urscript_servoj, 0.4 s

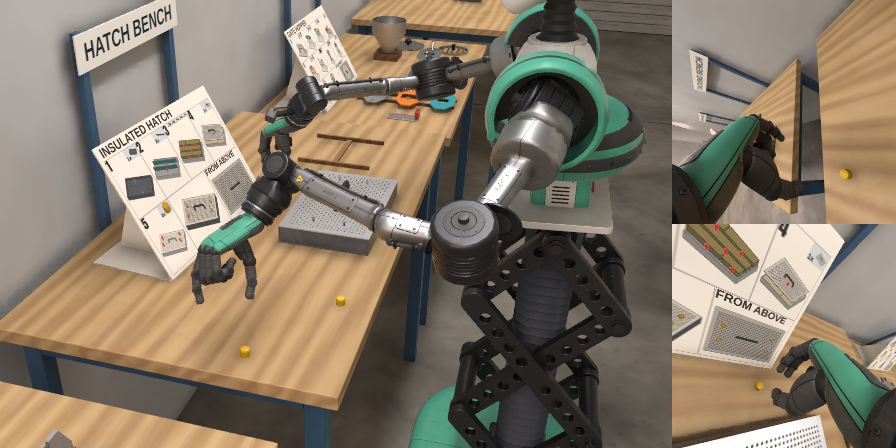R joints 66 22 -67 78 27 -88 78, 611 -103 104, -1 1 -100, 88 -48 -1, 24, tips 16 28 123, 23 67 125, 6 68 124, -10 41 66, -21 39 59. L joints 34 66 -33 103 24 -87 50, 498 476 139, -13 35 -93, -85 -52 -7, 44, tips 15 -6 124, 15 -87 126, 6 -44 74, -10 -40 66, -21 -39 59. Torso joints 305. Base. Camera 61 1415 831, 22 -85 -48, -96 -26 1
servoj([1.1504, 0.3776, -1.1759, 1.3667, 0.4676, -1.5279, 1.3672]) # right
rq_move(190) # right
set_thumb([0.016, 0.028, 0.123]) # right
set_index([0.023, 0.067, 0.125]) # right
set_middle([0.006, 0.068, 0.124]) # right
set_ring([-0.010, 0.041, 0.066]) # right
set_little([-0.021, 0.039, 0.059]) # right
servoj([0.5938, 1.1434, -0.5699, 1.7998, 0.4265, -1.5141, 0.8677]) # left
rq_move(137) # left
set_thumb([0.015, -0.006, 0.124]) # left
set_index([0.015, -0.087, 0.126]) # left
set_middle([0.006, -0.044, 0.074]) # left
set_ring([-0.010, -0.040, 0.066]) # left
set_little([-0.021, -0.039, 0.059]) # left
set_torso([0.305])
set_base([0.000, 0.000, 0.0000])

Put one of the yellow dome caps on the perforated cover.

servoj([1.1180, 0.3463, -1.2255, 1.2746, 0.4292, -1.4412, 1.4224]) # right
rq_move(175) # right
set_thumb([0.015, 0.024, 0.124]) # right
set_index([0.024, 0.069, 0.125]) # right
set_middle([0.006, 0.069, 0.126]) # right
set_ring([-0.010, 0.040, 0.066]) # right
set_little([-0.021, 0.039, 0.060]) # right
servoj([0.5923, 1.1426, -0.5706, 1.7980, 0.4260, -1.5120, 0.8683]) # left
rq_move(138) # left
set_thumb([0.015, -0.005, 0.124]) # left
set_index([0.015, -0.088, 0.126]) # left
